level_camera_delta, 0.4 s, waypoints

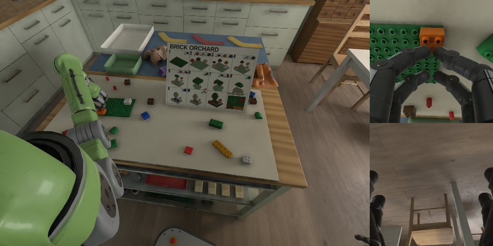R 592 689 -25, 20 98 -5, 27 0 96, 126, tips 18 -74 147, 18 74 147, -18 74 147, -18 -74 147. L -420 592 593, 2 98 21, -100 0 7, 2, tips 18 9 146, 18 -9 147, -18 -9 147, -18 11 146. Base. Head 23 51. Camera 1514, 0 78 62, 100 0 0

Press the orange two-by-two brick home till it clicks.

R500500500i500500500m500500500r500500500 L500503500500500501498t500495499i500507499m500507499r500492499 B501500500
